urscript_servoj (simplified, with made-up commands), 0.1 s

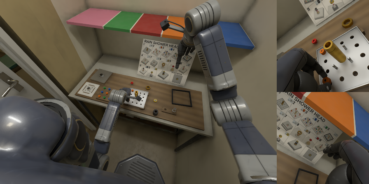R joints -8 76 -36 71 19 -106 40, 592 17 372, 0 0 -100, 100 0 0, 96, tips 15 -12 123, 21 106 124, 4 106 125, -13 107 122, -28 104 102. L joints 37 -1 -30 107 -6 -66 9, 463 258 54, 5 1 -100, -96 -26 -5, 3, tips 15 -34 124, 16 -59 125, 7 -45 63, -10 -42 56, -22 -42 51. Torso joints 656. Camera 103 30 689, 56 24 -80, 39 -92 0
right: servoj([-0.1313, 1.3338, -0.6227, 1.2403, 0.3255, -1.8582, 0.6904])
right: rq_move(0)
right: set_thumb([0.015, -0.012, 0.123])
right: set_index([0.021, 0.106, 0.124])
right: set_middle([0.004, 0.106, 0.125])
right: set_ring([-0.013, 0.107, 0.122])
right: set_little([-0.028, 0.104, 0.102])
left: servoj([0.6478, -0.0212, -0.5262, 1.8614, -0.1114, -1.1482, 0.1494])
left: rq_move(248)
left: set_thumb([0.015, -0.034, 0.124])
left: set_index([0.016, -0.059, 0.125])
left: set_middle([0.007, -0.045, 0.063])
left: set_ring([-0.010, -0.042, 0.056])
left: set_little([-0.022, -0.042, 0.051])
set_torso([0.656])

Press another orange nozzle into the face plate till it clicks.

left: servoj([0.6493, -0.0211, -0.5247, 1.8610, -0.1090, -1.1478, 0.1468])
left: rq_move(255)
left: set_thumb([0.020, -0.064, 0.111])
left: set_index([0.021, -0.031, 0.111])
left: set_ring([-0.010, -0.043, 0.056])
left: set_little([-0.021, -0.042, 0.051])
